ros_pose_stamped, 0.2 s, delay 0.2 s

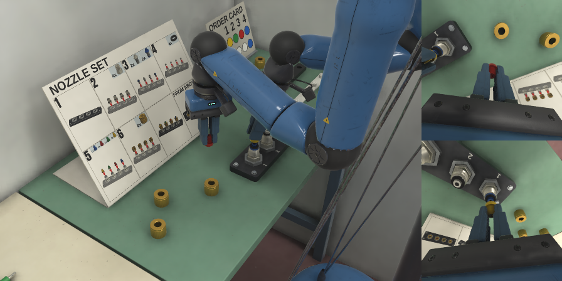R 329 58 104, 18 18 -97, -70 71 0, 13. L 400 149 117, 0 0 -100, 62 78 0, 13. Base. Camera -109 891 812, 44 -65 -62, -82 -57 1
right_pose: {position: {x: 0.3292, y: 0.0581, z: 0.1035}, orientation: {x: -0.378, y: 0.917, z: 0.048, w: 0.118}}
right_gripper: {position: 0.0128}
left_pose: {position: {x: 0.4003, y: 0.1494, z: 0.1167}, orientation: {x: -0.328, y: -0.945, z: 0.001, w: 0.000}}
left_gripper: {position: 0.0127}
base: {forward: 0.0000, left: 0.0000, turn_left: 0.000}

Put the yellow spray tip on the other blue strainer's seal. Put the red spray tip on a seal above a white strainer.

right_pose: {position: {x: 0.3296, y: 0.0582, z: 0.0961}, orientation: {x: -0.378, y: 0.917, z: 0.048, w: 0.118}}
right_gripper: {position: 0.0084}
left_pose: {position: {x: 0.4002, y: 0.1493, z: 0.1167}, orientation: {x: -0.328, y: -0.945, z: 0.001, w: 0.000}}
left_gripper: {position: 0.0078}
base: {forward: -0.0001, left: 0.0000, turn_left: 0.000}
